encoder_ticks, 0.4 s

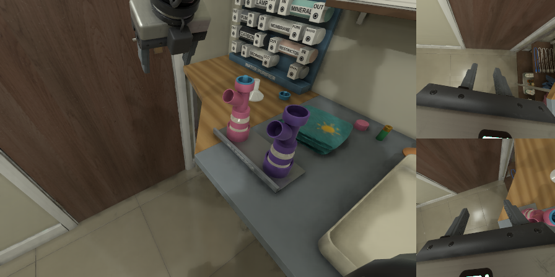R joints 126 32 -106 104 -91 71 -115, 513 -92 242, 56 8 -83, 13 -99 0, 76. L joints 83 60 -62 110 69 -89 47, 517 280 199, 57 0 -82, 2 -100 1, 36. Torso joints 375. Base. Head -21 43. Camera 117 -29 394, 68 -26 -68, -36 -93 0
3478,2416,840,3226,1016,2852,736,76,2996,2730,1347,3303,2829,1038,2578,36,375,0,0,2048,1809,2538

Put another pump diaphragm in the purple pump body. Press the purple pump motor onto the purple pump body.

3477,2418,839,3228,1016,2852,735,76,2996,2728,1347,3302,2827,1038,2579,36,375,13,-1,1933,1809,2538
